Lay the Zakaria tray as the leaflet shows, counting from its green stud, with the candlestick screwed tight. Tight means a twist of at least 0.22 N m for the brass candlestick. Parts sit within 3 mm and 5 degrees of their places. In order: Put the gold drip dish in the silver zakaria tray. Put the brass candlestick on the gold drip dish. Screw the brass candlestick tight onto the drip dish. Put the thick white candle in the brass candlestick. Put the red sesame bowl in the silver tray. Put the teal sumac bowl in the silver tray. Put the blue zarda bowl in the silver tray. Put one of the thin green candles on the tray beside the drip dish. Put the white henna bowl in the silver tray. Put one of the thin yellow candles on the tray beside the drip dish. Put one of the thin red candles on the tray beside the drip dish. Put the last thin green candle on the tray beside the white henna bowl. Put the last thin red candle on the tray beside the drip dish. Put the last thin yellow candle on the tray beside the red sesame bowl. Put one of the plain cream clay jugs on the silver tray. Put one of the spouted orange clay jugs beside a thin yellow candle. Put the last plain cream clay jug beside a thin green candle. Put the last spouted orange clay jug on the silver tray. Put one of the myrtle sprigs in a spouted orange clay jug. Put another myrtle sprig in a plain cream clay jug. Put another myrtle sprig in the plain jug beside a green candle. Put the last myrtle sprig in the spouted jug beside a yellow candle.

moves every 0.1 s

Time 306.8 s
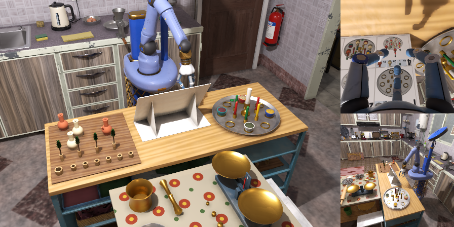C536 R523757665511598486597486481046t500469647i527515647m473516647e478643722

R446501490502510501500
R447502489501511501500
R448502487501511500500
R448501485501510500500
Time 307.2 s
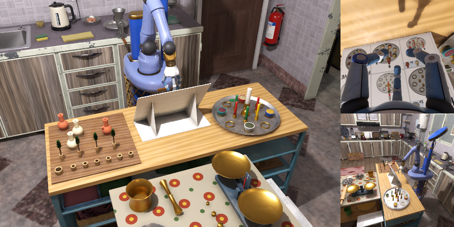C536 R500758660510599486593486466046t500469647i527515647m473516647e470642725

R448502484501510501500
R449502484500511501500
R449501483500511501500
R449501481500510500500
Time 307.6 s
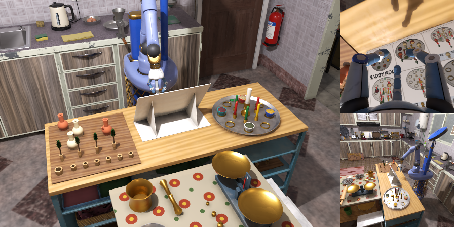C536 R477758653508599486586486451046t500469647i527515647m473516647e467642723

R449502480500510500500
R450502480500511501500
R450502479500511501500
R451502478500510500500
